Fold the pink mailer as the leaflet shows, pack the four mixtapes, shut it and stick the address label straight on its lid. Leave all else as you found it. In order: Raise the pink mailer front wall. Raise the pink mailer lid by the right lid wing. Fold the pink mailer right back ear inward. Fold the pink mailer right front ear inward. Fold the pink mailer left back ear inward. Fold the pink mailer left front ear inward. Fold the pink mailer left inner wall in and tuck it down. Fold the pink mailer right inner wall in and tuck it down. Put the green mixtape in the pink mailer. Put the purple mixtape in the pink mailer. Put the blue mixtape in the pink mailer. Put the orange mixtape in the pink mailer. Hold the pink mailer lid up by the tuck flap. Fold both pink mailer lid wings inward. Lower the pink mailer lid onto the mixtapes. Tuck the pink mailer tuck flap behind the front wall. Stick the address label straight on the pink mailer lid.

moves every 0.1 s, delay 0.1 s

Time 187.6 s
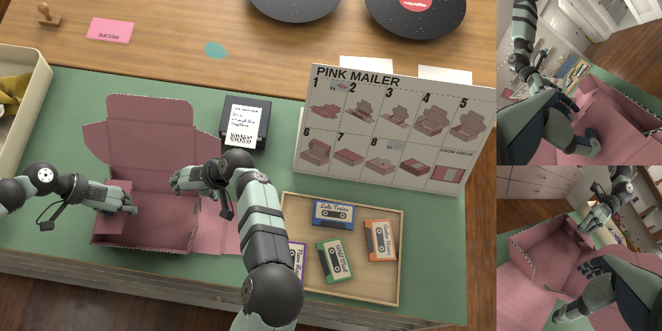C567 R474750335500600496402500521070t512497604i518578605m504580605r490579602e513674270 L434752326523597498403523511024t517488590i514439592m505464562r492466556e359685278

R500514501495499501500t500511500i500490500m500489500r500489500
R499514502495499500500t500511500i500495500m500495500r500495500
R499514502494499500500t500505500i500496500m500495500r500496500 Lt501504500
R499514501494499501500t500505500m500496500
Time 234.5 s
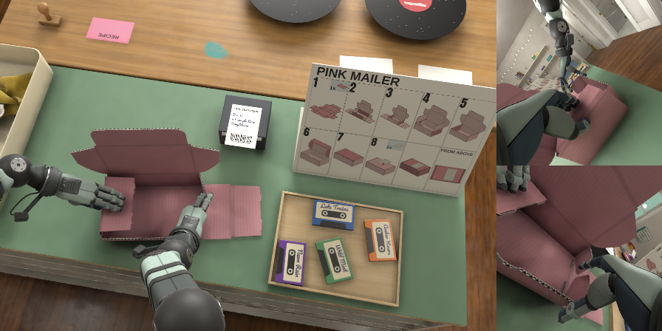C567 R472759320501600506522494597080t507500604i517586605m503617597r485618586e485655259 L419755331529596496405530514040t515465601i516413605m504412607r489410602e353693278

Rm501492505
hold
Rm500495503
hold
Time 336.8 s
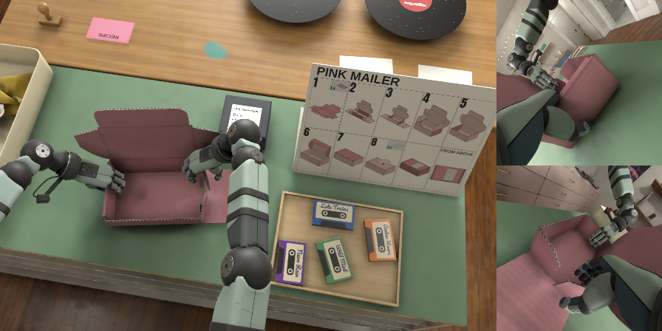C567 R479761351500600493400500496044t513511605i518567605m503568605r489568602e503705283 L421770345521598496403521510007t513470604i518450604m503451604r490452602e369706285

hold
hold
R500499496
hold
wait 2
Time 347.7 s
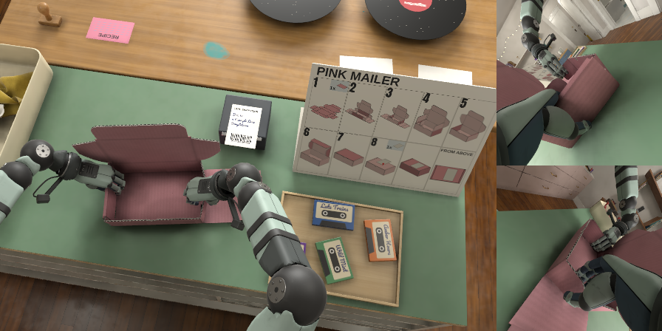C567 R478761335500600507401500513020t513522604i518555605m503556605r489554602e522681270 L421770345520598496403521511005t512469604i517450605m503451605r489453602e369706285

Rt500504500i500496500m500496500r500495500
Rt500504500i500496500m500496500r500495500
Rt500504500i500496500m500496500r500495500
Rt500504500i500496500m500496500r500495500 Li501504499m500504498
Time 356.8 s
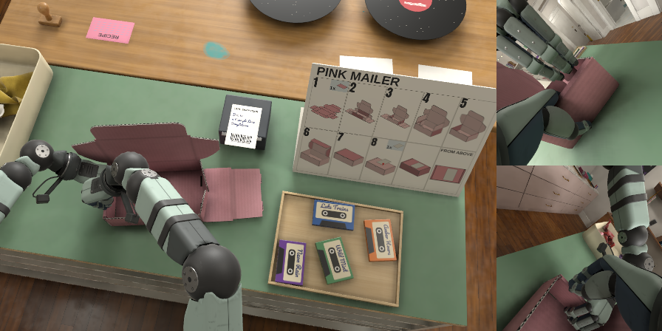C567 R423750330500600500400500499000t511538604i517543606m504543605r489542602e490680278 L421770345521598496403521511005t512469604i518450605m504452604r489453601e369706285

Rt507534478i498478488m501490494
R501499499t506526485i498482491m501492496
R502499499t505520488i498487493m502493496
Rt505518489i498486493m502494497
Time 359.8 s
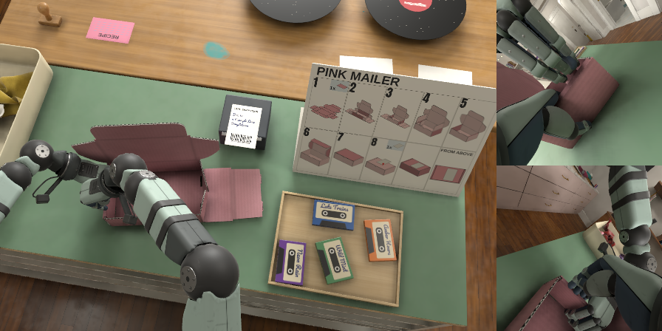C567 R422752330500600500400500500000t512552598i517537604m503537602r489542602e489681279 L421770345521598496403521511005t512469604i518450605m504452604r489453601e369706285

R500507498t505518488i498483490m501496498r500499500
R502510498t505514491i498486492m501498498r500496500
R503514498t503509495i499489495m500499500
R504516498t502502499i499496498m499503502r500501500
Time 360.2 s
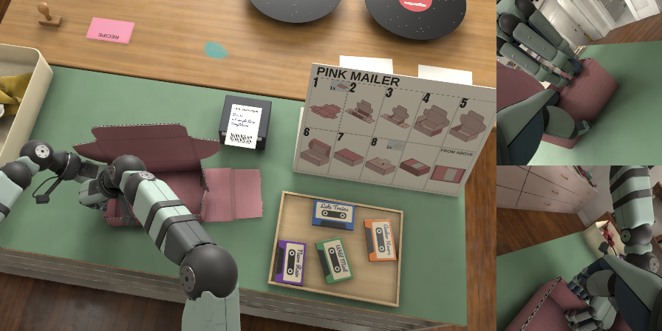C567 R421753330499600501400499500000t512553598i517535603m504535601r489539602e489682279 L421770345520598496403521510005t512469604i518450605m504452604r489453601e369706285

R504518498t502502499
Rt502489505i500503501m499507504
Rt503502499i500496498m500503502
Rt504506497i500495498m500502502
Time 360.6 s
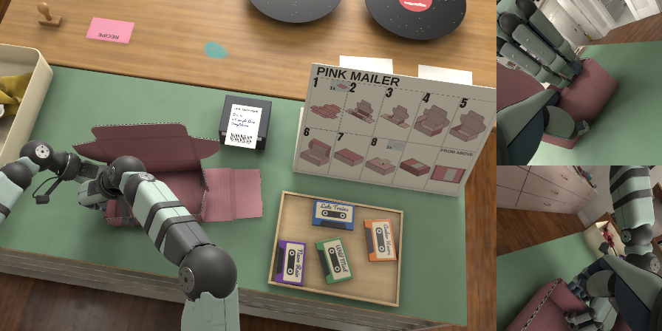C567 R420753330499600501400499500000t511551599i517535603m504535601r489542602e488683279 L421770345520598496403521510005t512469604i518450605m504452604r489453601e369707285

R506517498t504507496i499494497
Rt501490504i499504501m499507504
Rt501490505i498504502
Rt504512492i498491495m500500501
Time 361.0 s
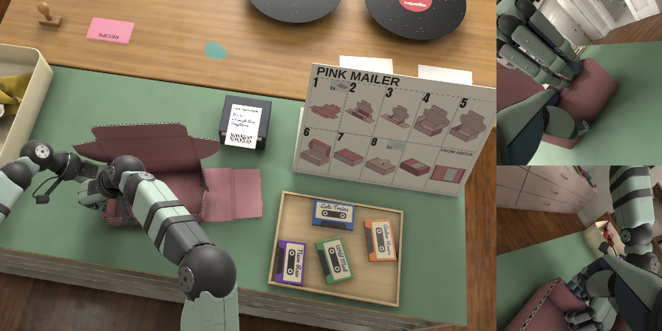C567 R421754330499600501400499500000t511550599i518537603m504534599r489542602e488683279 L421770345520598496403521510005t512469604i518450605m504452604r489453601e369707285

Rt505518488i498486492m500500501r500498500 Lt501491497i500504499r501502499
Rt505512492i499489494m500501502r500501500
Rt506518489i498484491m500500501r500497500 Lt501492498i500503499m500503498
Rt506518488i498484491m500500501 Lt501493498r500501499
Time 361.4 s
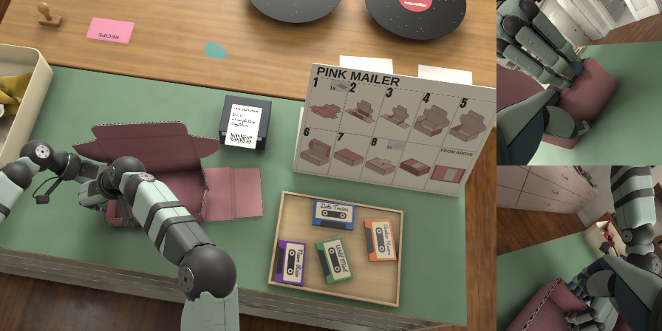C567 R420754330499600501400499500000t511553598i517535603m504533599r489541602e488683279 L421770345520598496403521510006t512469604i518450605m504452604r490453601e369707285

hold
Rt506518487i498484490 Lm500502499
Rm500499501r502494497 Li500502499
Lr500501500
R506516499
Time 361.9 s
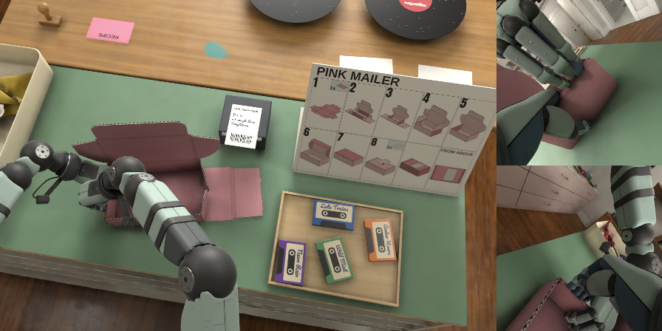C567 R420754330499600501400499499000t511553598i517535603m504533599r490539602e488683279 L421770345520598496403521511006t512469604i518449605m504452604r490453601e369707285

R507518499
R507520499r501496498 L500500499
R508523499i498485491 L499501499
R509525500
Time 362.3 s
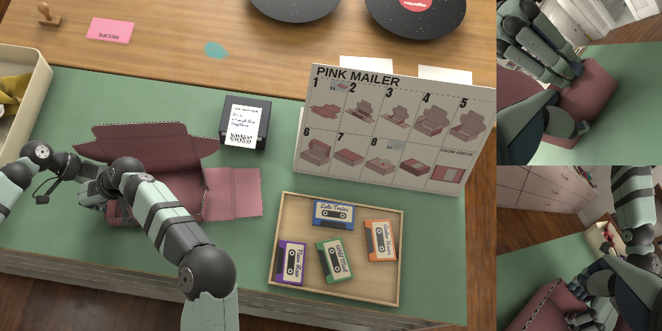C567 R420754330499600501400499499000t511554598i517534602m504532598r490537601e488683279 L421769345520598497403521510006t512469604i518449605m504451604r490453601e369707285

R509527500m500501502r500497498 L499502500
R509529500
Rt506517488 L499503501
R510529500
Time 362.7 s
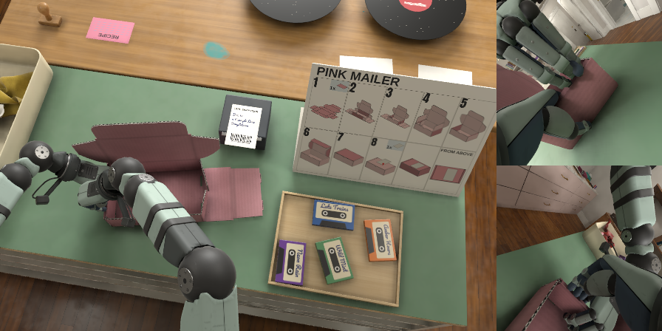C567 R420754330498600502400498499000t512554597i517533602m504532598r490537601e488684279 L421770345520598497403521510006t512469604i518449605m504451604r490453601e370708285

R501501502500500500500t505515490i498488493m500502502r501498499 L501501501500500500500
Rt503502499i499496498m500506504r500502500
Rt501486505i500506501m499511505r500507501
Rt501479507i500511503m499511506r499510502
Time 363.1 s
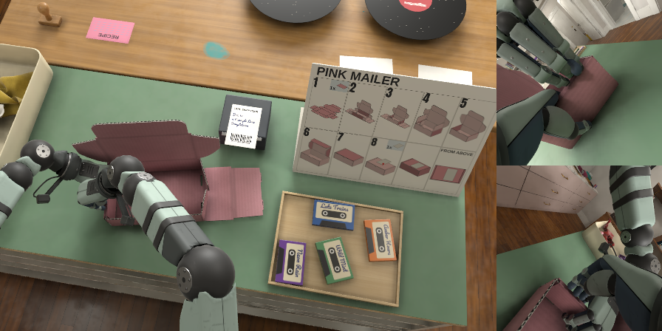C567 R420754331498600501400498499000t512554597i519536603m504533598r490537600e488683279 L421770346520598496403520511006t513469604i518449605m504451604r490453601e369707285

Ri499509502m499512506
Rt501481507m499512506 Lt500496499i500502500m500501500
R501499498t501478507i501511502r500505500 Lt500499500i500501500m500501500r500501500
R502497498m499517507r500505500 Lt500501500i500499500m500499500r500499500
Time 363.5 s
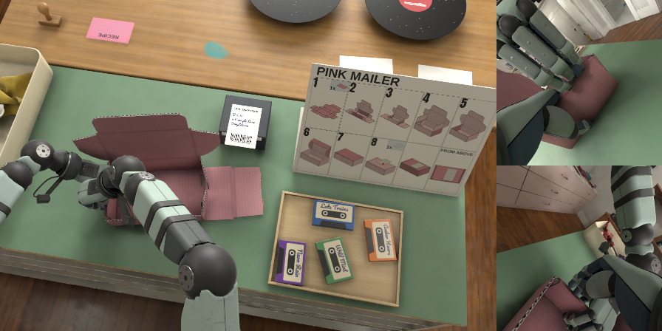C567 R420754331498600502400498499000t512551597i518538603m504534599r489546602e488683279 L421770346520598497403520511006t513469604i518449605m504451604r490453601e369706285

R503494499t501478508i501512503m499516507
R503492499t501478508 Lt500501500i500498500m500499500r500498500
R502492498m499515507 Lt500501500m500499500r500498500
R502493498 Lt500503500i500497500m500497500r500497500
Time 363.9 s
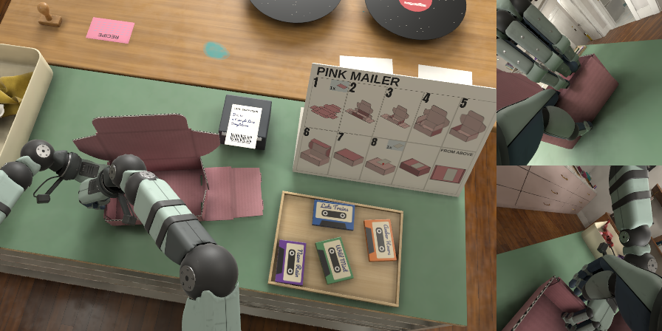C567 R421752331498600501400498499000t512551596i518538601m504535599r489550602e489681278 L421770345520598497403520511010t513471605i518447605m504450605r490451602e369706285

R502494499 Lt500503500i500497500m500497500
R502497499 Lt500503499m500497499
hold
hold
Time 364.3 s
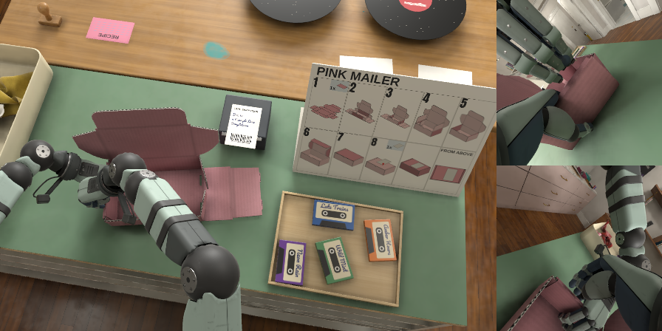C567 R421750331498600502400498499000t512550597i518538601m504535599r489551602e489680278 L421770345520598497403521511016t513474604i518444605m504446604r490448602e369707285

Lt500501500i500501499m500501500
Lt500499501i500501500
Li500501500
Lt500501500i499498500m500498501r500497500
Lt500497499i499501500m500499501r500499501
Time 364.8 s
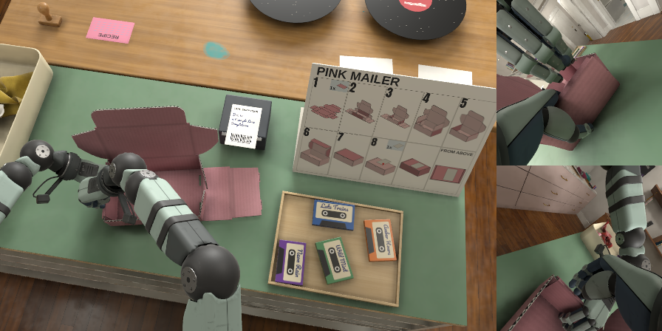C567 R421750331498600502400498499000t512550597i518538601m504535599r489551602e489680278 L421770345520598497403521510017t513474604i518443605m504446604r490448602e369707285

R501499499 Lt501491497i499505499m500501500r500501501
Lt501486496i500509498m500504499
Lt501489497i500507498m500503499
Lt500494498i500504499r500502500
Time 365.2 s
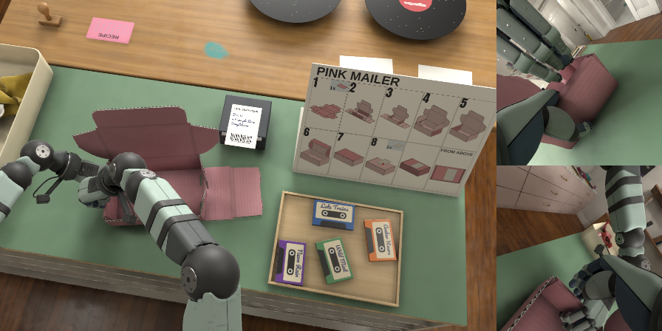C567 R421750331498600501400498499000t512550597i518538601m504535599r489551602e489680278 L421770345520598497403521510009t513469603i518447604m504448604r490448603e369707285

Lt500498500i500501500
Lt500499500m500499501
Lt500501500i500500501
Lm500499501
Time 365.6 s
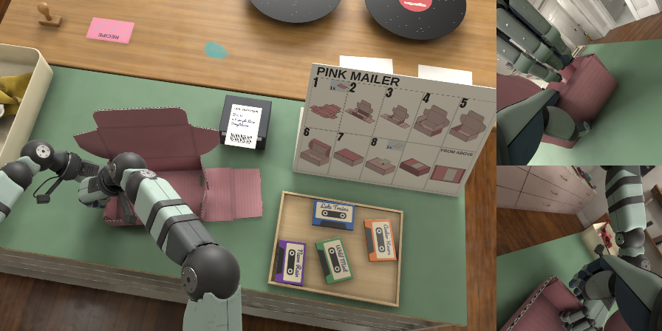C567 R421750331498600502400498499000t512550597i518538601m504535599r489551602e490680278 L421770345520598497403520510011t513470604i518446605m504447605r490450603e369706285

Lt500501500i499500500m500499500
Li500501499r500501499
hold
Rm499515507
hold
Lr500499500
hold
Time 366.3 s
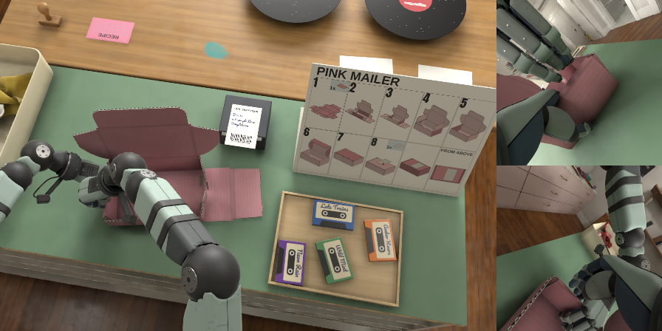C567 R421750331498600501400498499000t512550597i518538601m504535598r489551602e490680278 L421770345520598497403521511013t513472604i518445605m504446605r489449602e369707285

hold
Li500500501
hold
Li500501500
Lt500501500
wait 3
